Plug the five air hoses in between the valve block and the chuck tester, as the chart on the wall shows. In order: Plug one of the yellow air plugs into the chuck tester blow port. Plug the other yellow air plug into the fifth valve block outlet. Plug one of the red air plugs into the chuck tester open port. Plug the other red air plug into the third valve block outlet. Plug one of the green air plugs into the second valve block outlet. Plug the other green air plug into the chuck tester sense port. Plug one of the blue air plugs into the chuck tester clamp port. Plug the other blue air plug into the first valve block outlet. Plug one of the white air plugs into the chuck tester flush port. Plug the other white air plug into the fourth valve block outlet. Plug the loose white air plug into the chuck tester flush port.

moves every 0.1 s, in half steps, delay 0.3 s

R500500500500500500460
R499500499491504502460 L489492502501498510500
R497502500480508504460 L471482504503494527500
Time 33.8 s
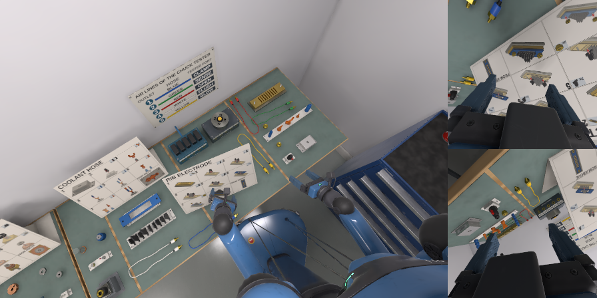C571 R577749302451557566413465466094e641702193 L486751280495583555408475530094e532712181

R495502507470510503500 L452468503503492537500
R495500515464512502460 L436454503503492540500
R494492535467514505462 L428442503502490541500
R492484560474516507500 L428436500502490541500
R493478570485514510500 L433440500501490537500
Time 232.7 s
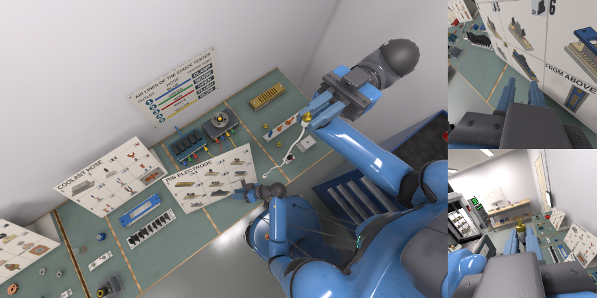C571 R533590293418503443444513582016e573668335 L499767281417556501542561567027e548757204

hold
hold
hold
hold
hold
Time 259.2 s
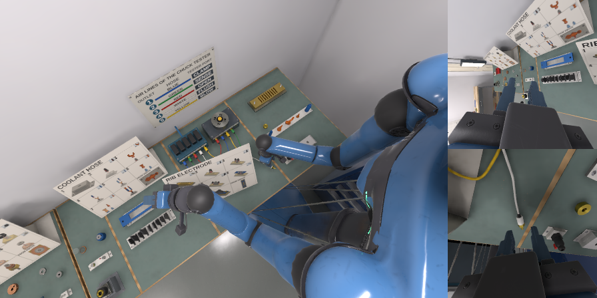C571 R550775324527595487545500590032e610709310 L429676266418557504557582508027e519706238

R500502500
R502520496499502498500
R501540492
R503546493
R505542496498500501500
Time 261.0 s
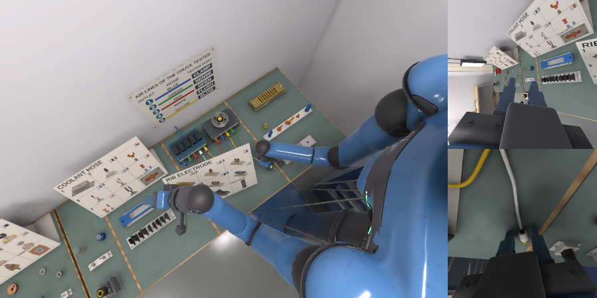C571 R551788322528595485545500589032e609710311 L429677266418557504557582508027e519706238

hold
R501468502501498502500 L501500502496508501500
R499440506502492503500 L504504502493516500500
R497444520503470508500 L513516501490518503500
R493460535504448509500 L521528502489520505500
R492474543507440510500 L522532504491518504500
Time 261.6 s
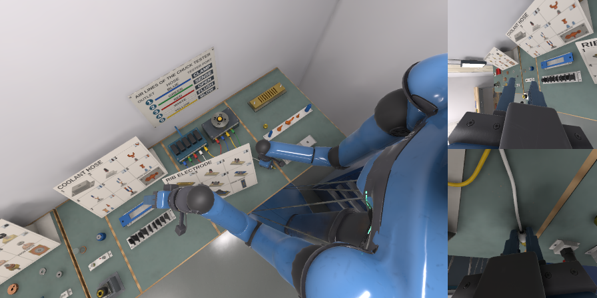C571 R551786322527595486545500589016e610710311 L429677266418557505557582505027e519706237

R490486544509440509500 L521532502491512504500
R489492543509438509500 L520532503494510505500
R488492541509438506500 L520532503495510504500
R485492541508438504500 L521530505496510501500
R485492541510436503500 L521530505497508500500
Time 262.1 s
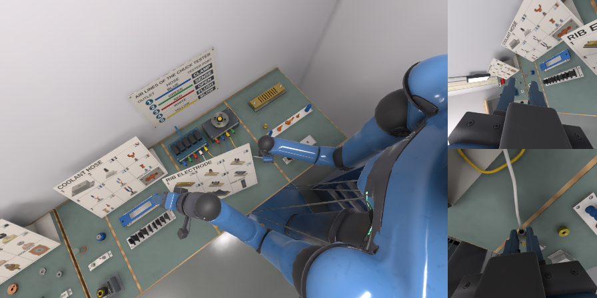C571 R549776331522598502501498600016e613709310 L434684267418555513554583488027e530709231

R484494539510436500500 L521532505498508501500
R482494537509438499500 L522534504500510500500
R480492537509438499500 L524536505502510499500
R478490538508438497500 L524538505502508499500
R474490539508438494500 L525542507502508499500
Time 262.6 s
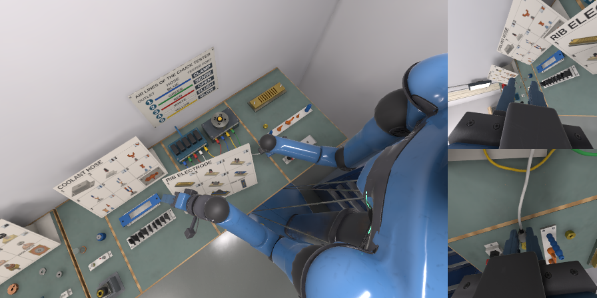C571 R545774343512597520444490582016e615709309 L440693268418555518551584481027e541710224

R468490538508438494500 L526546506503510498500
R464492536506438495500 L527550507503510498500
R461492535505436494500 L530552508505508496500
R456494539506436491500 L530558508506510495500
R451496538504438492500 L530562508505510494500
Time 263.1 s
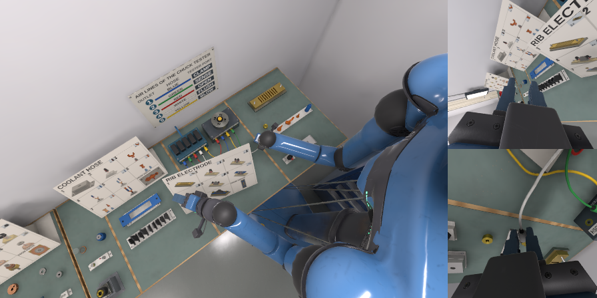C571 R538771353500595530407489535016e613709309 L447704270421555527551583478027e553709217

R443496541503438493500 L532566507507510493500
R437502543501438492500 L532566507508512494500
R436514544501444492500 L526558506508510494500
R439528542501452494500 L521548505508510494500
R457540533500472497500 L512528503506508495500
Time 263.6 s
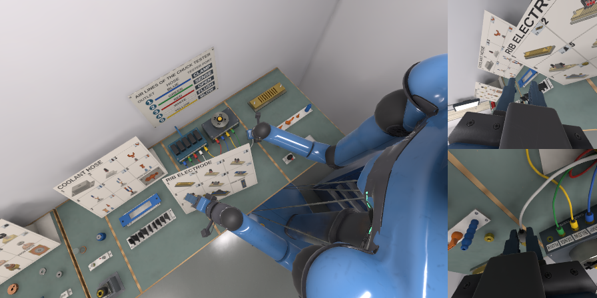C571 R524770364488595530403495475016e604710312 L455721272427557537553582477027e564706210

R479546522500490500500 L506510501503504498500
R493530510 L503500500502502499500
hold
hold
hold
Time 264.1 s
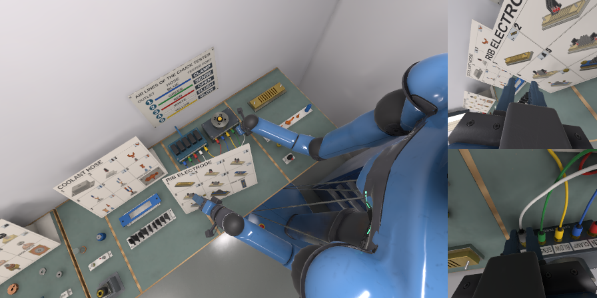C571 R511779374482595525418500443016e590708320 L460731273432558546554581478027e570704209

hold
hold
R500502500
hold
hold
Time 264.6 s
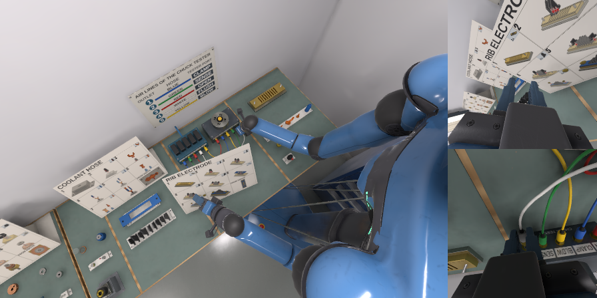C571 R511780374482595525418500443016e589708320 L460731273433558546555581478027e570704209

hold
R497498502
R495498506500498497500
R495500506
R496500508
R494500509
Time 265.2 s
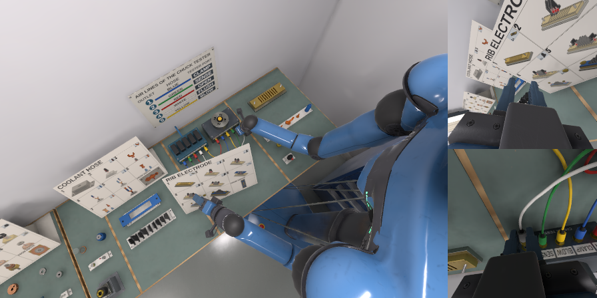C571 R510780374482595525418500443016e589708321 L460731273433558546555581478027e570704209

R494498509
R496498505
R498498504
hold
hold
